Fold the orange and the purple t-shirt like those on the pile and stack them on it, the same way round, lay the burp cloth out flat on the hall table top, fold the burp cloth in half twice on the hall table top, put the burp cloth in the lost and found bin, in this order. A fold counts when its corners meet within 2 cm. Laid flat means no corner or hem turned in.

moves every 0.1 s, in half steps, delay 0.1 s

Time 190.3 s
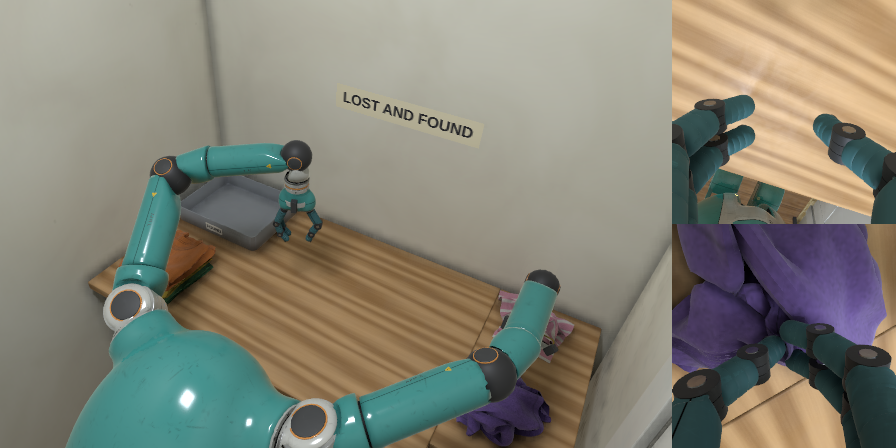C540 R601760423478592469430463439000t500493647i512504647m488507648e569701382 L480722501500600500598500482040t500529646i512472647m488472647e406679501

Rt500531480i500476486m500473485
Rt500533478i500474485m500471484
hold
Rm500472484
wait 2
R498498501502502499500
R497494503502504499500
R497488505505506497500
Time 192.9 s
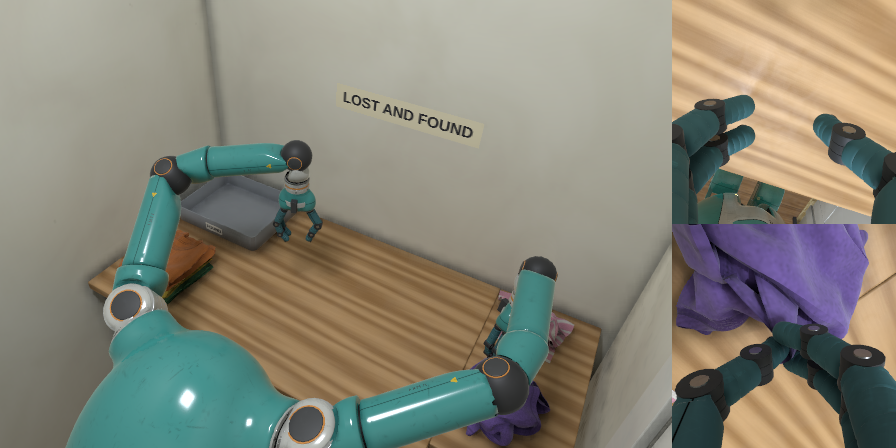C540 R595746428485598487413480455000t500495646i512501646m488506648e569692370 L480722501500600500598500482040t500529646i512472647m488472647e406679501

R470456515508524492500
R467460517508526492500
R467464517508524492500e494478484
R465466516506522493500e492478490
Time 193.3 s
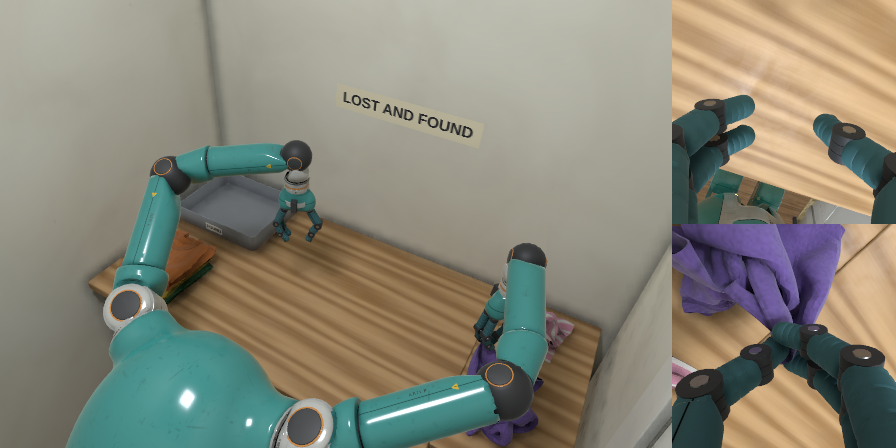C540 R589738431489599494406488469000t500495646i512501646m488506648e568689366 L480722501500600500598500482040t500529646i512472647m488472647e406679501

R461468517503518495500e492482498
R460470519501516496500
R460470521500514498500
R460470521500512498500
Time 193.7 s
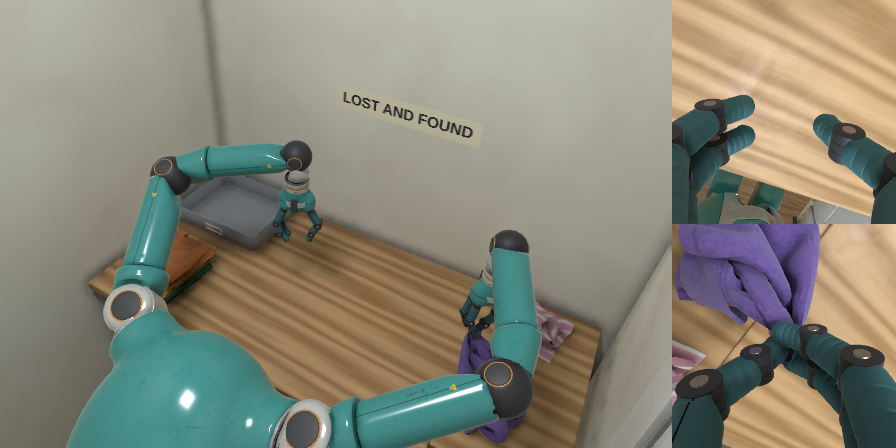C540 R580730436494600498401494484000t500495646i512500646m488506648e566684366 L480722501500600500598500482040t500529646i512472647m488472647e406679501

R460474521500512498500
R458474523500512498500
R455478524501512496500
R453482524499512496500e488478518
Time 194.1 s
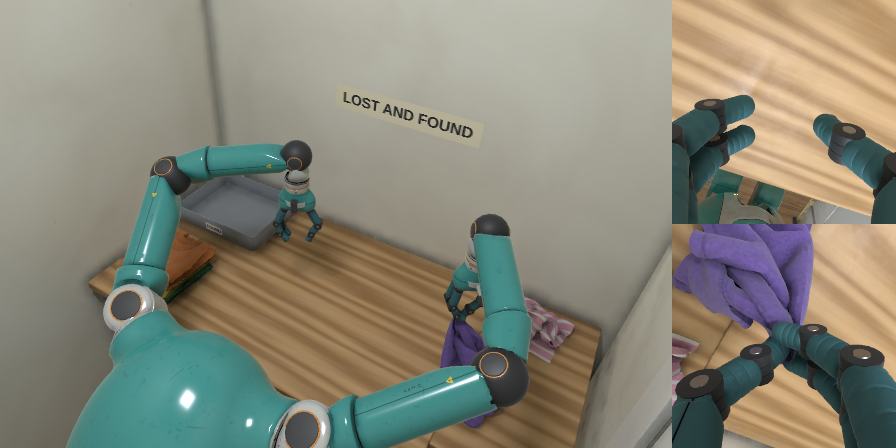C540 R571724441496600499400496493000t500495646i512500646m488506648e565681369 L480722501500600500598500482040t500529646i512472647m488472647e407679501

R455480526500512498500
R456480529500512498500
R456484530500512498500
R454484528500512498500
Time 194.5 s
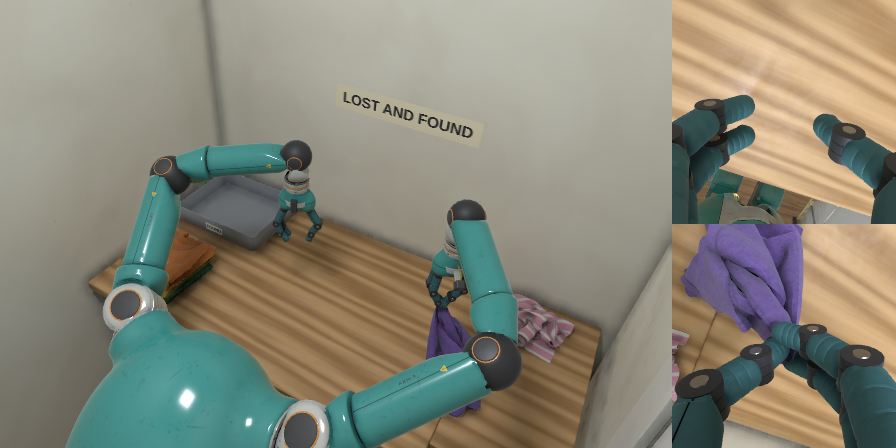C540 R561720447498600499400498503000t500495646i512500646m488506648e562677375 L480722501500600500598500482040t500529646i512472647m488472647e406679501

R460486521500510498500
R465488516500510498500
R474492514500508498500e487486513
R481496512
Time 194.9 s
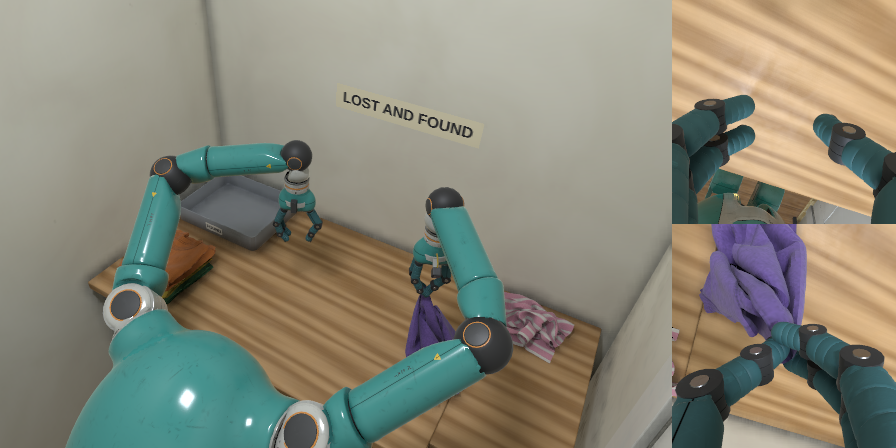C540 R553718452500600500401500510000t500495646i512500646m488506648e559674379 L480722501500600500598500482040t500529646i512472647m488472647e406679501

R488498505500502500500
hold
hold
hold
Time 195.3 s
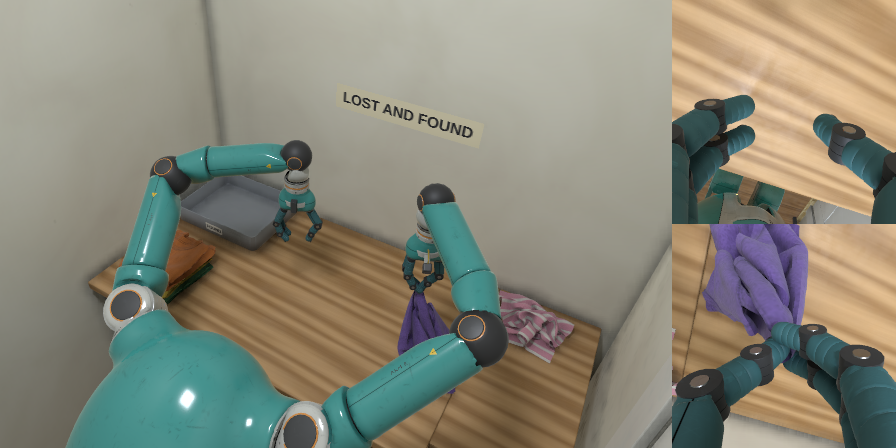C540 R551717453500600500401500512000t500495646i512500646m488506648e558673380 L480722501500600500598500482040t500529646i512472647m488472647e406679501

hold
hold
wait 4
R498492501502500499500 L498500501498496500500t500501500i500499500m500499500
R495484503505500495500 L495498503495492497500t500503500i500496500m500497500
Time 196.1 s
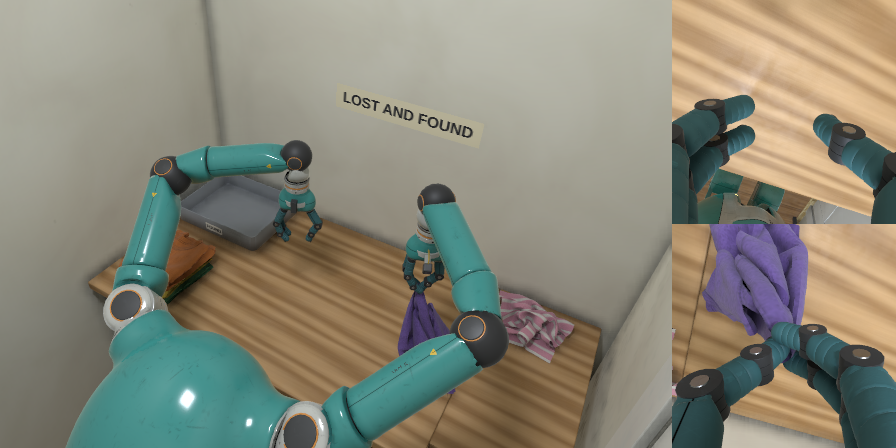C540 R551717453500600500401500512000t500495646i512500646m488506648e558673380 L480722501500600500598500483040t500529646i512472647m488472647e406679501

R490472506510500492500 L493496504493488494500t500503500
R486462507513500491500 L490496506492484492500t500503500m500497500
R484454506515500489500 L486494507488480491500t500504500i500496500m500495500
R482450506515500489500e496490493 L484492506486478490500m500497500
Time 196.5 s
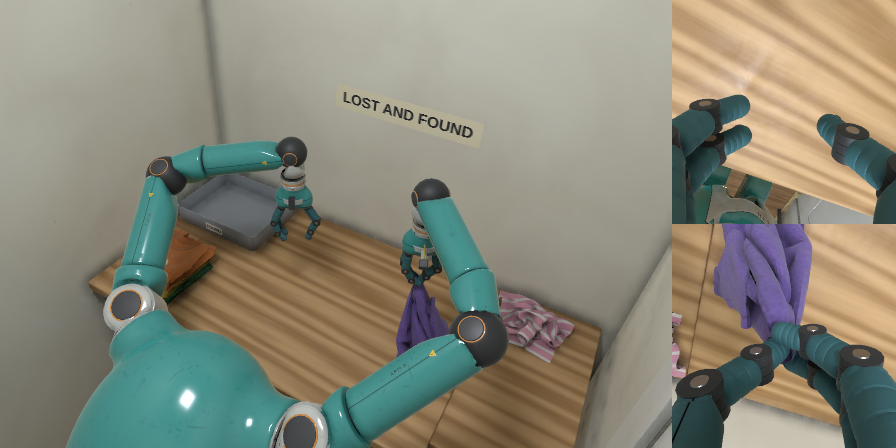C540 R549710454506599508401506512000t500495646i512500646m488506648e557670378 L478721502506600494600494493046t500532646i512469647m488469647e401681502

R482448506515500487500 L486492507486478490500t500506500i500494500m500494500
R484448506517500488500 L486492507486476488500t500503500i500497500m500497500
R485446511517500488500 L486492507486476488500t500506500i500494500m500493500
R487444511517500488500e493492502 L486492507486478490500t500503500i500497500m500496500
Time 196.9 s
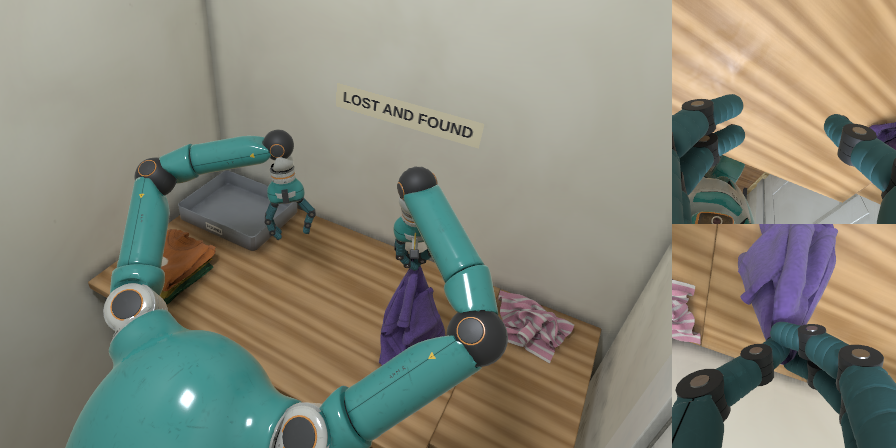C540 R545699456516597520402513513000t500495646i512499646m488506648e555667377 L475719503515598485598486512056t500537646i512464647m488464647e394682503

R486442509517500488500 L488494507484478490500t500507500i500493500m500493500
R488444505517500488500 L490496506484476488500t500504500i500496500m500497500
R485442505517500488500 L489496503486476488500t500507500i500493500m500493500
R482442506517500488500e490490506 L489496503486478490500t500504500i500496500m500496500
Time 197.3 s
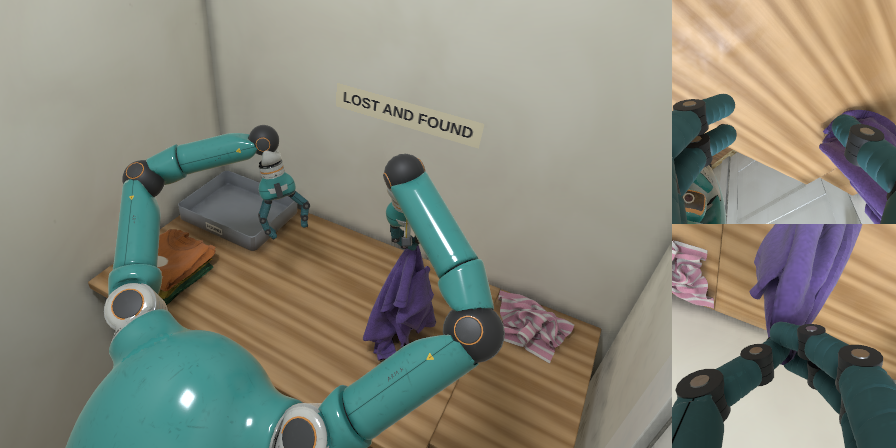C540 R543686458525591532403521515000t500495646i512499645m488506648e553665377 L473718504527594478593481531068t500543646i512458647m488458647e386685503

R482440506517500488500 L491496502484478490500t500506500i500493500m500493500
R484444506517500488500 L491496502481480491500i500496500
R485440505517500488500e485486505 L491496502480484491500t500505500i500494500m500495500
R483438504517500488500e485488511 L491498502478484490500t500504499i500496499m500496499
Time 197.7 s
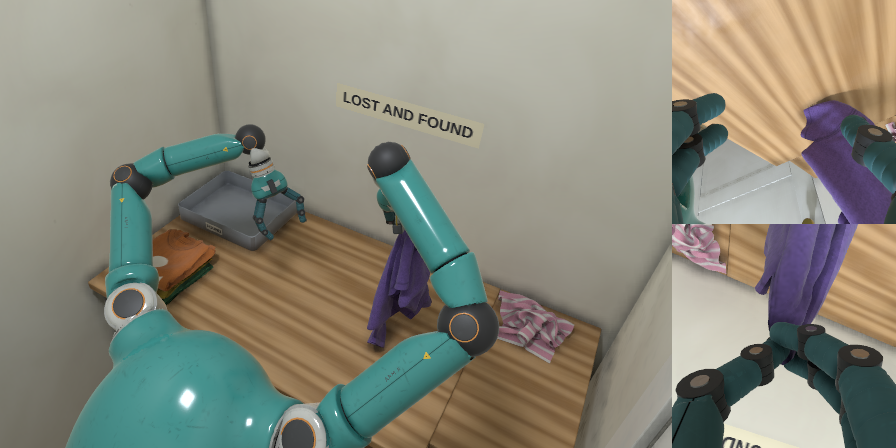C540 R539673460533584544406528518000t500495646i512499645m488506648e550662378 L471717505537588471586480548081t500549646i512452647m488451647e380687503

R484438506518500486500 L493498502476484490500t500505499i500495499m500495499
R486438509520500486500 L493496502476484490500t500504500
R485438505517500488500e485488511 L493498502478486490500t500504500i500496500m500496500
R485436503517500488500e485490513 L493498502478484490500t500502500i500498500m500498500
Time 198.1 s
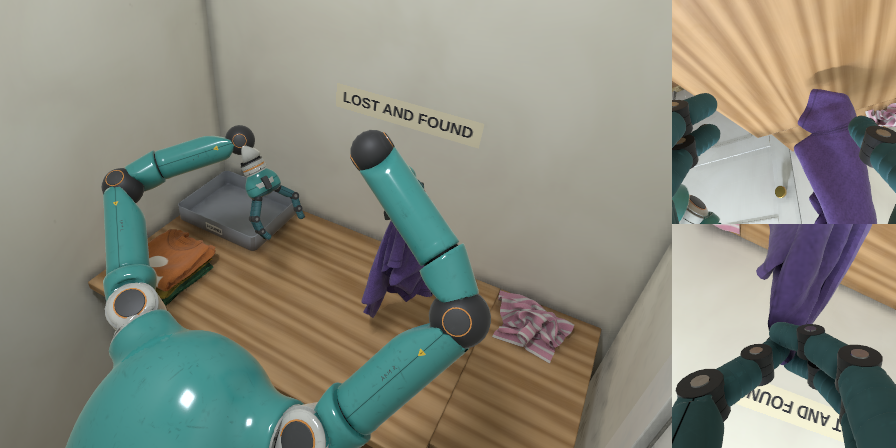C540 R536659462541573554409534522000t500495646i512499645m488506648e546659380 L470716505547579461578484561091t500555645i512447646m488446646e374690502

R486438505518500486500i500481488 L494498501477484492500t500504500i500496500m500496500
R486438505520500486500 L494498499477484492500t500502500m500498500
R486436505520500486500e483488510 L494498499478484490500t500505500i500495500m500495500
R488438505517500488500e482490514 L494500499478486490500t500502500i500497500m500497500
